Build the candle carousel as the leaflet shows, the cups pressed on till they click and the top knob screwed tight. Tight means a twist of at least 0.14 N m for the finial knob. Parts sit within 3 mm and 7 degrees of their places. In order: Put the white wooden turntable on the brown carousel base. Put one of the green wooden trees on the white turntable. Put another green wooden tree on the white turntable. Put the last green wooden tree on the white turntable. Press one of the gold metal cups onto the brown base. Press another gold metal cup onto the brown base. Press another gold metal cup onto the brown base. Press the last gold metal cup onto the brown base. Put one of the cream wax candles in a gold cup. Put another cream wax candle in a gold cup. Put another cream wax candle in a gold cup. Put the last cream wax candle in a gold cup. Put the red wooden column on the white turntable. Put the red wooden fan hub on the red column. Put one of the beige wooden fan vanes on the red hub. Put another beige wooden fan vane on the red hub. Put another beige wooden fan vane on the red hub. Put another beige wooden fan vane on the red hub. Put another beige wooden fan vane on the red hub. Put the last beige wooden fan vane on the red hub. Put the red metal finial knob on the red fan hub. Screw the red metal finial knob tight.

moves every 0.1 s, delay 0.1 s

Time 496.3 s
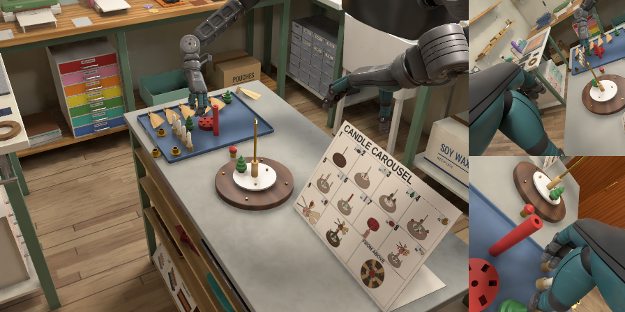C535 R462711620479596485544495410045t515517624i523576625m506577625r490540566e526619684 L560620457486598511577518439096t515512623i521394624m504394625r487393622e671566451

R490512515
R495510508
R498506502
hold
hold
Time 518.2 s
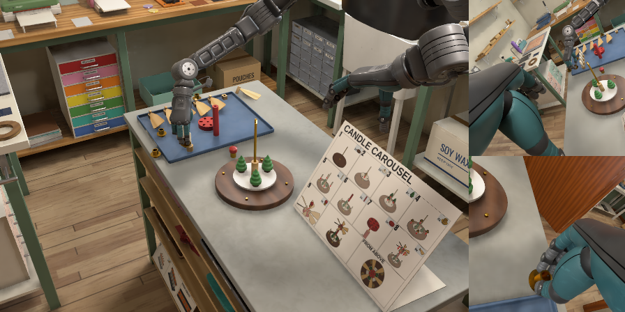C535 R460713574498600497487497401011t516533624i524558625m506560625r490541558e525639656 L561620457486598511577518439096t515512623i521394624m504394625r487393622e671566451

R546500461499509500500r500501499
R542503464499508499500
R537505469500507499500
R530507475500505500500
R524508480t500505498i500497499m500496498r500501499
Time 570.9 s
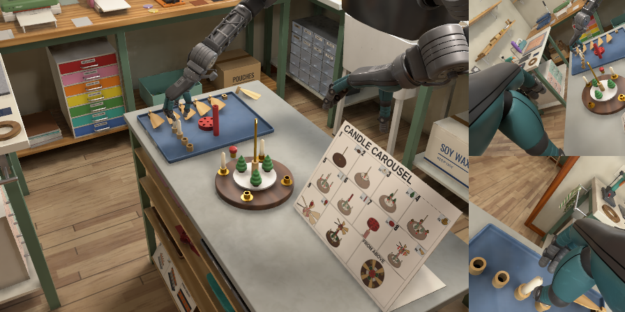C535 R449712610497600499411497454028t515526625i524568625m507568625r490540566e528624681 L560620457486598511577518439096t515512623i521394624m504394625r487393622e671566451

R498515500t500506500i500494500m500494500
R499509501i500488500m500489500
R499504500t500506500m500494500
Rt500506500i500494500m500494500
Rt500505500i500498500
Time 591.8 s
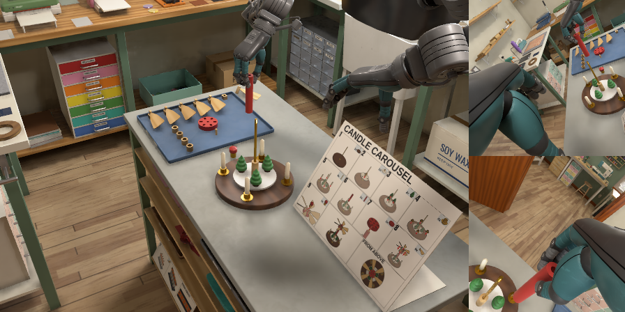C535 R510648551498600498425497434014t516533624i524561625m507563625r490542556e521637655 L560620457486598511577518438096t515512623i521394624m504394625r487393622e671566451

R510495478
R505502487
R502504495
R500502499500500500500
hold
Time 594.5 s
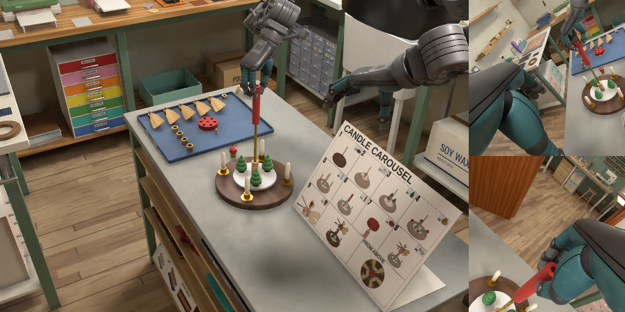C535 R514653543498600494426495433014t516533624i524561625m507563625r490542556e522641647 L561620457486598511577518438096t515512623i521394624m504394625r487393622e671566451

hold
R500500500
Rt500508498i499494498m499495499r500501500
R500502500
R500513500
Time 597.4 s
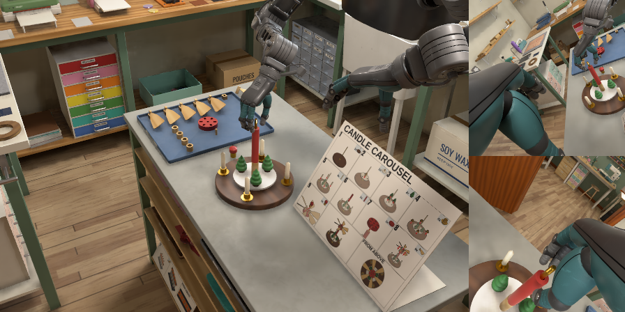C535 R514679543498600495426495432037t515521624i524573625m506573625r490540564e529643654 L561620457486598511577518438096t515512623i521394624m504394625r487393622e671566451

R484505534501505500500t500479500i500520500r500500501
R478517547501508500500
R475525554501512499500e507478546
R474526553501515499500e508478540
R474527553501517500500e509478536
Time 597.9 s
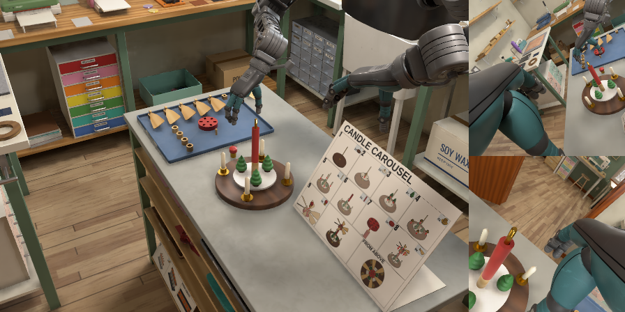C535 R505682562498600497419496441088t515495624i524598626m506598625r490540566e530636670 L561620457486598511577518439096t515512623i521394624m504394625r487393622e671566451

R475529555501517500500
R475529556501517499500
R476527554501517499500
R476527553501517500500
R477527553501517500500
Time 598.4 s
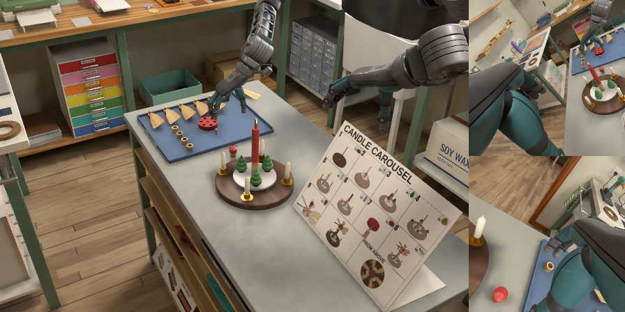C535 R492697590499600499405498468088t515495624i524598626m506598625r490540566e535625686 L561620457486598511577518439096t515512623i521394624m504394625r487393622e671565451

R476527553501517499500
R475527553500516499500e501487510
R475528550500514499500e500490507
R476527546501512500500e501495504
R481525537501508500500
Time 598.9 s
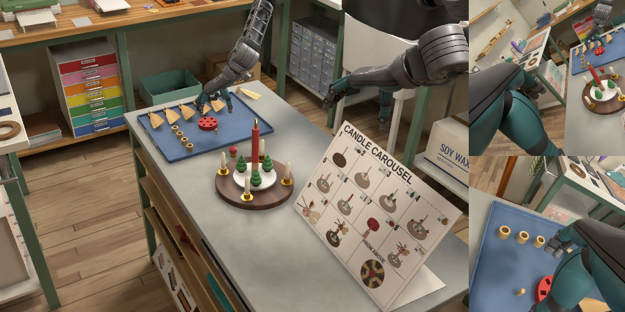C535 R480711617500600500400500495088t515495624i524598626m506598625r490540566e537618692 L560620457486598511577518439096t515512623i521394624m504394625r487393622e671566451

R486523528500505500500
R492519516
R496514507
R498508502
hold
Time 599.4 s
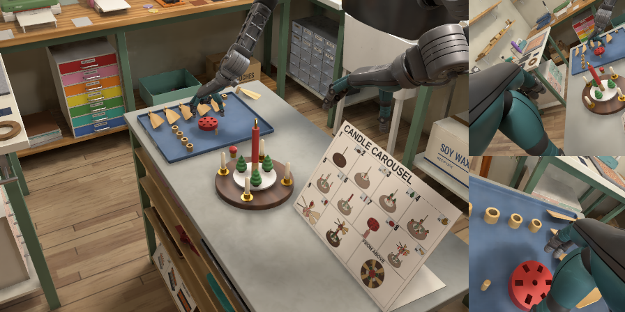C535 R474722630500600500400500504088t515495624i524598626m506598625r490540566e538620692 L561620457486598511577518439096t515512623i521394624m504394625r487393622e671566451

hold
hold
R500508499
R500517498
R500519498
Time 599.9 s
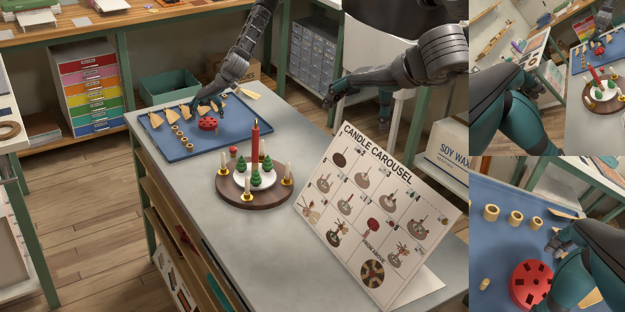C535 R473724630500600500400500504088t515495624i524598626m506598625r490540566e539621691 L560620457486598511577518438096t515512623i521394624m504394625r487393622e671566451

R500515500t500507500i499495500m500494500
R500509501t500503501i499500500m500499500
R500505500t500508501i500497500m500497500r500500499
Rt500505500i500496500m500495500r501500500
Rt500502500i500490500m500495500r500500501
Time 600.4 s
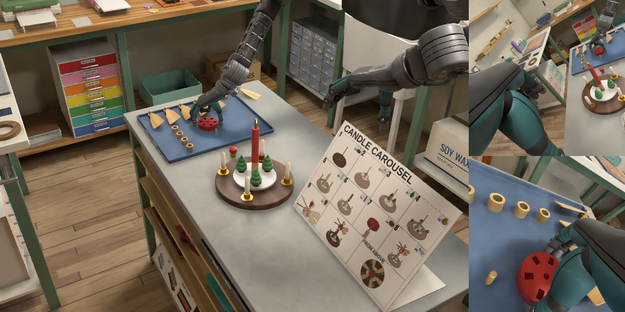C535 R473730630500600500400500504079t515501625i524595626m506595625r490540566e540626688 L561620457486598511577518438096t515512623i521394624m504394625r487393622e671566451

Rt500501500i500496500m500495500r500500501
Rt500503500i500496500m500495500
R500498500t500503500
R500493500t500498500i500501500m500499500
R501485499t500504500i500499500m500498499r500500498
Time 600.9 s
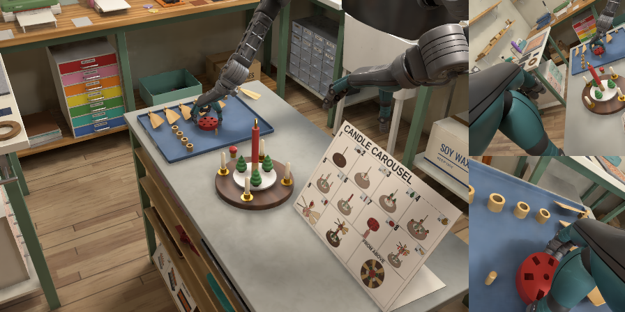C535 R473730629500600500400500504070t515503625i524588626m506589626r490540567e540626688 L561620457486598511577518438096t515512623i521394624m504394625r487393622e671566451

R503475495t500511500i500496500m500495499r500500497
R506467488501498500500t501515500i500493500m500493499
R511462475501493500500t501513500i500492500m500493500r500500497
R517460463500489500500t500495500i500502500m500503501r500500502e490485505
R521461455500485500500
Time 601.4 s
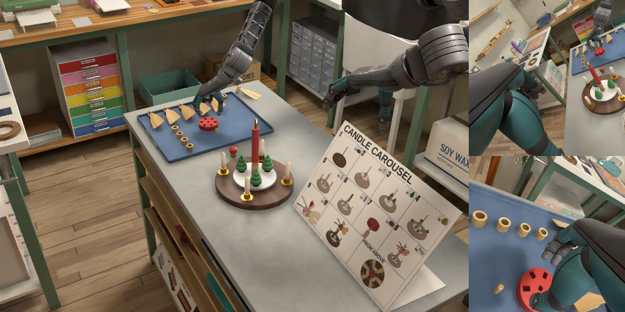C535 R476714622500600501400500498049t516517625i524582626m506581625r490540563e538619692 L560620457486598511577518439096t515512623i521394624m504394625r487393622e671566451

R522464454500482499500
R523467452500480499500
R522468451500479500500
R523468451499479500500
R524468453499480499500
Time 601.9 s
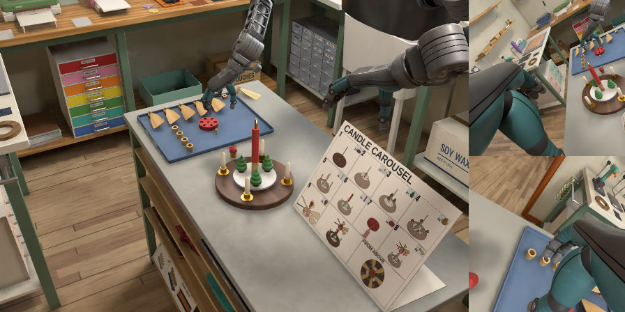C535 R488696598499600501406500465065t515507625i524587626m506587626r490540566e534618691 L561620457486598511577518438096t515512623i521394624m504394625r487393622e671566451

R524468454500480499500
R523468453500480500500e487511481
R523467452500480500500e484512477
R522465453500480500500
R522465453499479499500
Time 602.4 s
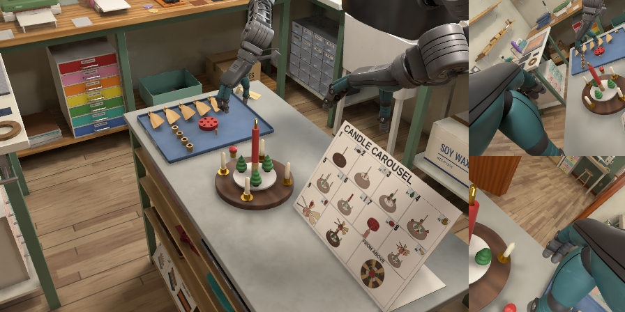C535 R500679573499600501425500434065t515507625i524587626m506587626r490540566e528623682 L560620457486598511577518438096t515512623i521394624m504394625r487393622e671566451

R522466453499480499500
R522469454500483500500
R521475455500487500500
R518486461500492500500
R514497468500496500500
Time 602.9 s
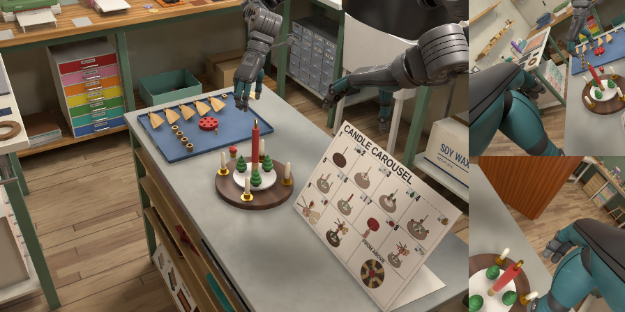C535 R511664550499600500447500415065t515507625i524587626m506587626r490540566e519631663 L561620457486598511577518438096t515512623i521394624m504394625r487393622e671566451

R508506481
R504510491
R501508499
hold
hold
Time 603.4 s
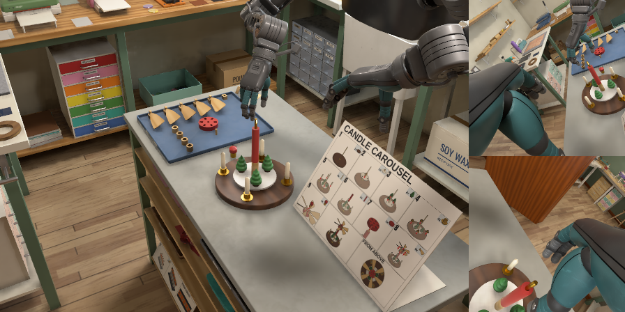C535 R514667543499600500449500414065t515507625i524587626m506587626r490540566e519636653 L561620457486598511577518438096t515512623i521394624m504394625r487393622e671566451

hold
R495505511t500488500i500511500m500511500
R488510525500502500500
R481519540500507500500
R478526547500512500500t500497499e511482547
R477532552500517500500
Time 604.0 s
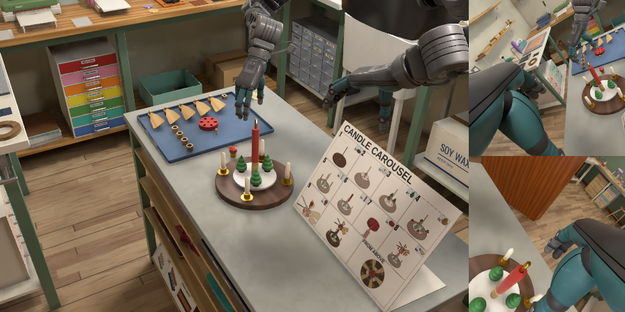C535 R509670551499600500446500416087t515496625i524597626m506597626r490540566e521633663 L560620457486598511577518438096t515512623i521394624m504394625r487393622e671566451

R475532553500520500500
R476532553500522500500
R475532553500523500500
R475533553500523500500
R474532552500523500500
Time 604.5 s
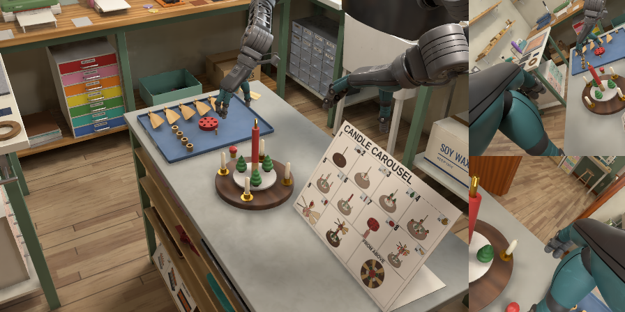C535 R497687579500600500420500440088t515495624i524598626m506598626r490540566e530624683 L561620457486598511577518439096t515512623i521394624m504394625r487393622e671566451

R475531552501523500500e509487515
R476531552501523500500e507489512
R476532552500523500500
R476533551500523501500
R477532549500520501500
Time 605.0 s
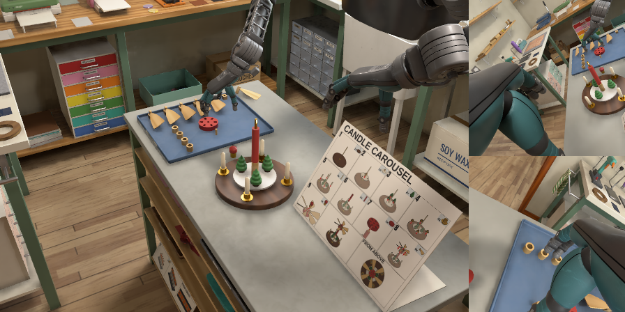C535 R485703606501600500403501477088t515495624i524598626m506598626r490540566e535618691 L561620457486598511577518439096t515512623i521394624m504394625r487393622e671566451

R478532545501517500500
R482529538501512500500
R487525528500507500500
R493519518
R496514509
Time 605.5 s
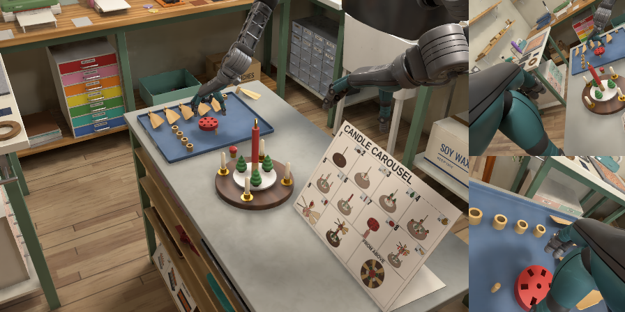C535 R475719627500600500400500503088t515495624i524598626m506598626r490540566e538620692 L561620457486598511577518439096t515512623i521394624m504394625r487393622e671566451

R499508503
hold
hold
hold
R499509499
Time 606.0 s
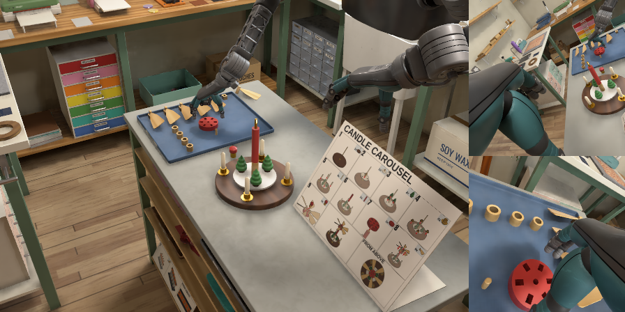C535 R474723630500600500400500504088t515495624i524598626m506598626r490540566e539621691 L561620457486598511577518438096t515512623i521394624m504394625r487393622e671566451

R499517499
R500519499e501512491
R500514500t500507500i500495500m500495500e500508493
R499508500t500503501i500501500m500499500e500505496
R500504499t500507501i500498500m500497500r500500499
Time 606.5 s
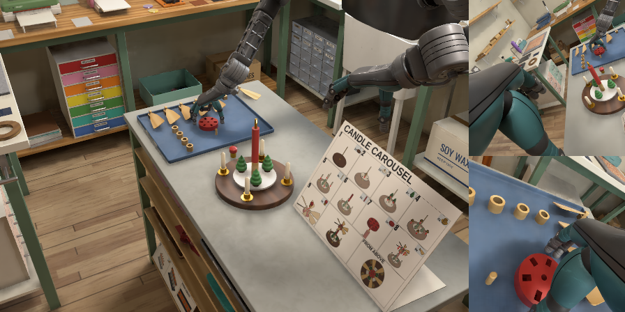C535 R473729629500600500400500504086t515497624i524597626m506597626r490540566e540625688 L561620457486598511577518439096t515512623i521394624m504394625r487393622e671565451

Rt500504500i500495500m500495500r500500501
R500500500t500506500i500490500m500495500r500500501
Rt500501500i500497500m500495500r500500501
Rt500502500i500497500m500495500
R500499500t500501500i500500499m500499500r500500499
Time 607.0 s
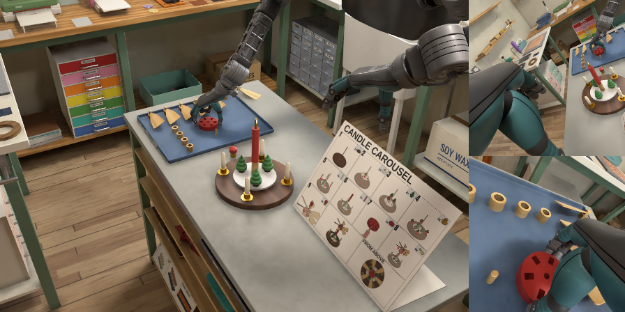C535 R473730629500600500400500504072t515503625i524590626m506590626r490540567e540626688 L561620457486598511577518438096t515512623i521394624m504394625r487393622e671566451

R500494500t500507500i500497500m500497499r500500497
R500486499t500513500i500495500m500495499
R502473494500499500500t500514500i500494501m500494499r500500497
R506462486500497500500t500514499i499492500m500492499r500500497
R512458474500493500500r500500497
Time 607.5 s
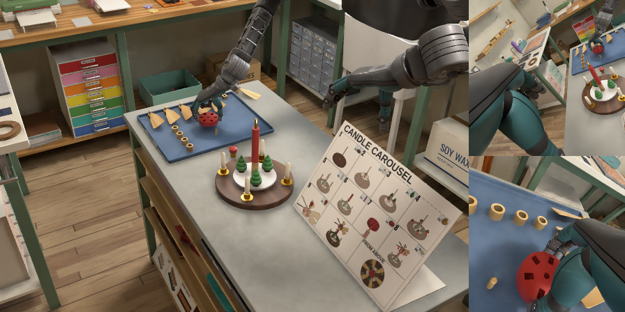C535 R474722627500600500400500503068t515506625i524589626m506589625r490540563e539623690 L561620457486598511577518439096t515512623i521394624m504394625r487393622e671566451

R518459463500489500500r500500497
R521463455500484500500t501514500r500500497
R521466452500481500500
R521468453500480500500t501514500r500501497e490499494
R522468453500480500500e489501493
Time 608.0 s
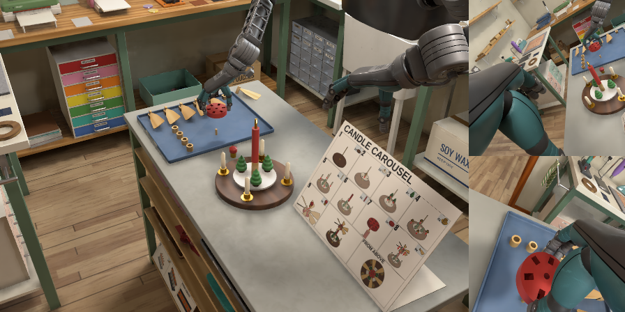C535 R483703607499600500402499478068t515505625i524588625m506588625r490540559e536617692 L561620457486598511577518439096t515512623i521394624m504394625r487393622e671566451

R523468453500480500500
R524469452500480499500r500501499
R522468452500480499500
R521467452500481500500
R522466452500481500500m500493500r500501499
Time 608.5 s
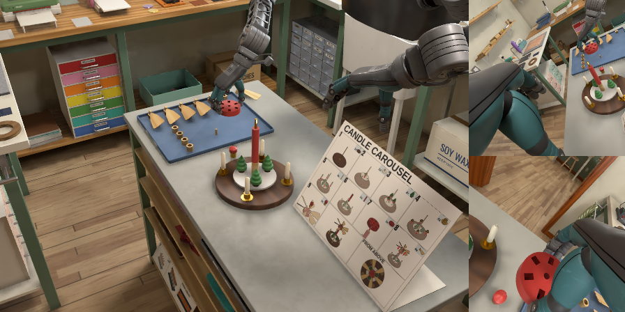C535 R495686583499600501416500445068t515505625i524588625m506588625r490542556e531621686 L561620457486598511577518438096t515512623i521394624m504394625r487393622e671566451

R523466451499480499500
R522467452499480499500e482513467
R521470452500481500500e481513462
R521473453500484500500
R520477455500488500500
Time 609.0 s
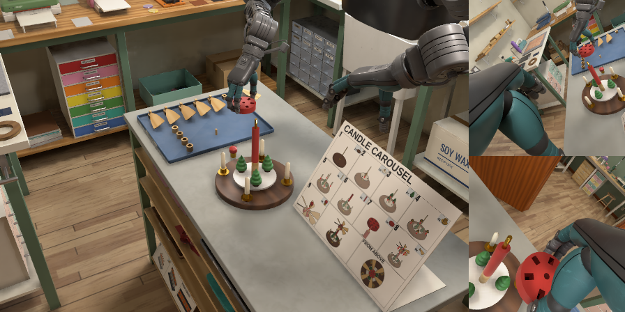C535 R506670557499600500440500420068t515505625i524588625m506588625r490543556e523629670 L561620457486598511577518438096t515512623i521394624m504394625r487393622e671566451

R517487463500492500500
R514497472
R509506484499498499500
R504509492
R501507499500500500500
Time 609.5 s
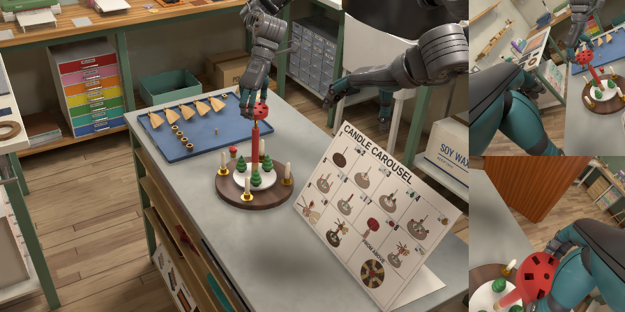C535 R513667542500600500449500414068t515505625i524588625m506588625r490543556e519636653 L561620457486598511577518438096t515512623i521394624m504394625r487393622e671566451

hold
hold
hold
R500502500
R500503500499500499500
R500504500
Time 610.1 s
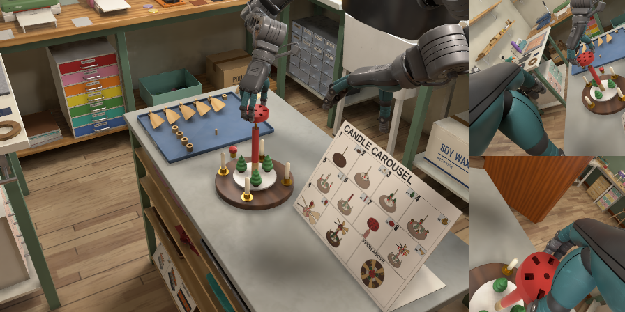C535 R513668542500600500448500414068t515505625i524588625m506588625r490543556e520636653 L561620457486598511577518438096t515512623i521394624m504394625r487393622e671566451

R500503500
hold
hold
hold
R500501500
R500503500
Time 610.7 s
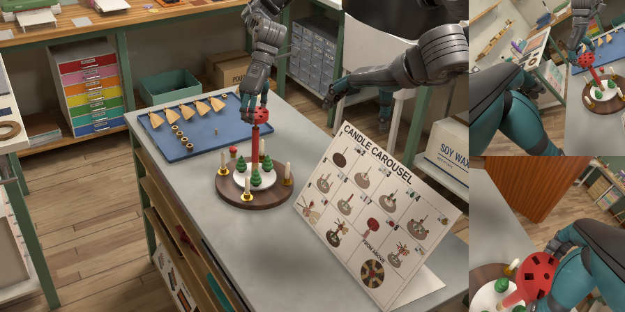C535 R513669542500600499448500414068t515505625i524588625m506588625r490543556e520637654 L561620457486598511577518439096t515512623i521394624m504394625r487393622e671566451

R500505500
R500505500
R501505500
R501504500
hold
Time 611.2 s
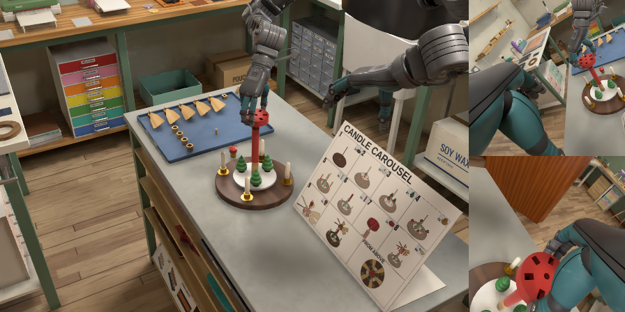C535 R514672542500600499448500414068t515505625i524588625m506588625r490543556e521637654 L561620457486598511577518439096t515512623i521394624m504394625r487393622e671566451

hold
hold
R499503500
R498505500
R499507500
R500507500
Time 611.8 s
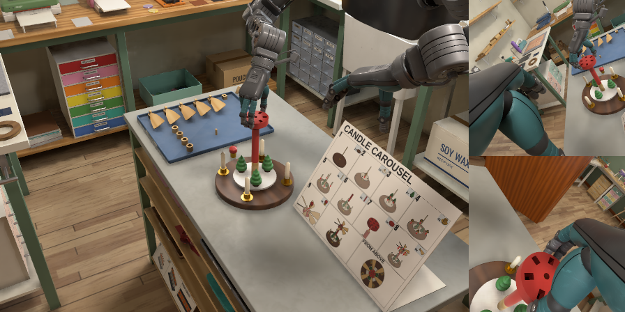C535 R513673542501600499448500414068t515505625i524588625m506588625r490543556e521637654 L561620457486598511577518438096t515512623i521394624m504394625r487393622e671566451

hold
hold
R499500500499500500500
hold
hold
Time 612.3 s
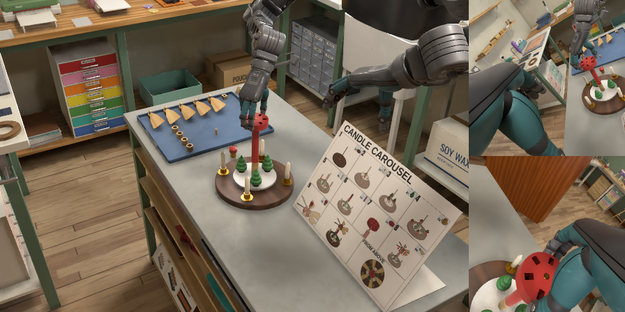C535 R513675542501600499448499414068t515505625i524588625m506588625r490543556e522638655 L561620457486598511577518438096t515512623i521394624m504394625r487393622e671566451

R500507500501500501500
R501513500501500502500
R501511500
hold
hold
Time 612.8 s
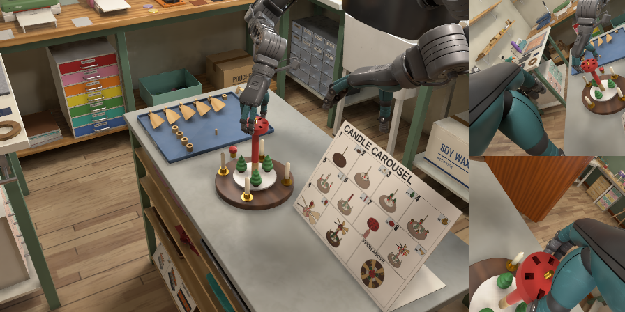C535 R513678542499600499448499414068t515505625i524588625m506588625r490543556e523639655 L561620457486598511577518438096t515512623i521394624m504394625r487393622e671566451

hold
R500500500t500507500i499497500m500497500
Rt501500500i500499500m500499500
R500499500t500498500i500502500m500502500
R500498500t500496500i500504500m500504500
R500497500t499491500i500510500m500511500r500499502
R500495500i500509500r500498506
R500489500t500495500m500506500r500497507
R501484500i500501500r500498506
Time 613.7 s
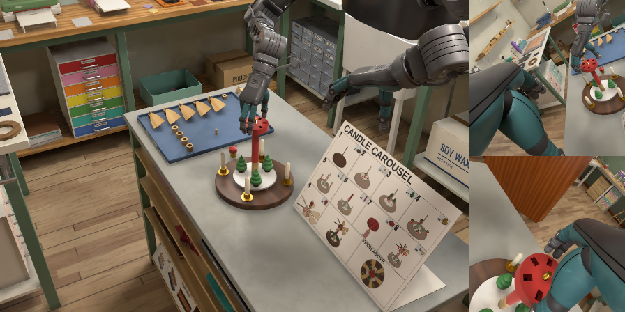C535 R513677542499600499448499414088t515495624i524598625m506598626r490541559e523638655 L561620457486598511577518438096t515512623i521394624m504394625r487393622e671566451

R500487500t500501500r500500505
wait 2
Rr500500501
hold
Rt500499500i499501500m500493499
Rt500497500i496504500m499472492
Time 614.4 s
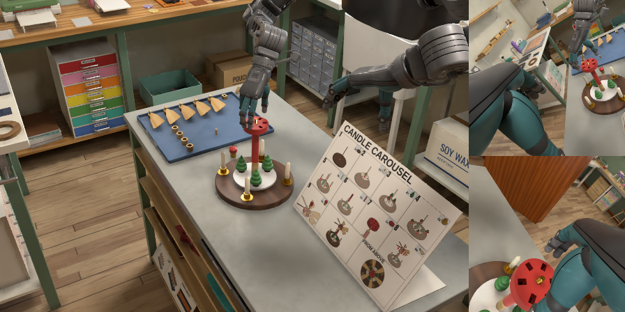C535 R513673542499600499448499414088t515496624i524598625m506599626r490540566e522638654 L561620457486598511577518438096t515512623i521394624m504394625r487393622e671566451

Rt500494499i493506499m499451471
Rt500494498i493505498m500455455
Rt500495499m501474460
hold
hold
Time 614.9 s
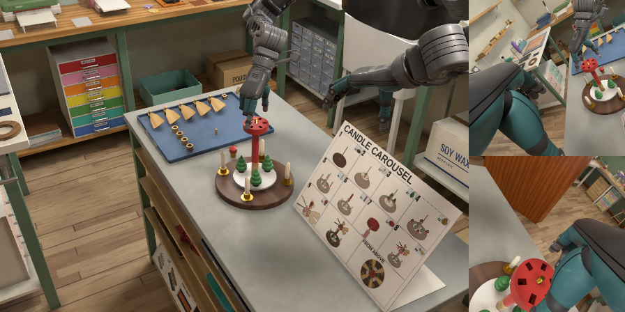C535 R513673542499600499448499414070t515489623i516602625m505545583r490540566e522638654 L561620457486598511577518439096t515512623i521394624m504394625r487393622e671566451

Rm500500496
hold
hold
hold
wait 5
R491501510t500509501i499497500e495492510
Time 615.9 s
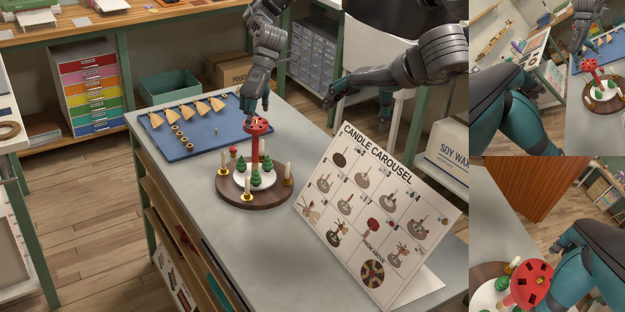C535 R513673542499600499448499414070t515488623i516601625m506544574r490540566e522638654 L561620457486598511577518438096t515512623i521394624m504394625r487393622e671566451

R480503521t500517501i499489500
R467508534501502500500t500516501
R462513540501504500500t500513500
R458518543500506500500t500514500i500493499
R457519544500507500500t500514500i500489500
